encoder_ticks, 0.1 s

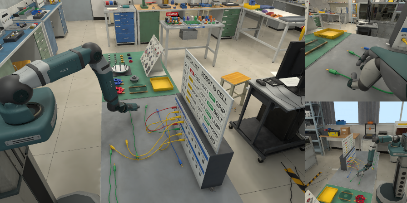R joints -32 77 95 -43 52, 550 349 40, 8 61 -79, 99 -13 0, 15, tips 17 26 106, 17 68 108, 6 44 74. Torso joints 822. Base. Camera 333 -722 889, 27 77 -58, 95 -32 1
1684,2930,3126,1559,2644,15,17,26,106,17,68,108,6,44,74,822,0,0,2048

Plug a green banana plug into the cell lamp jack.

1670,2947,3092,1576,2642,12,17,29,106,18,65,107,6,44,74,822,0,0,2048
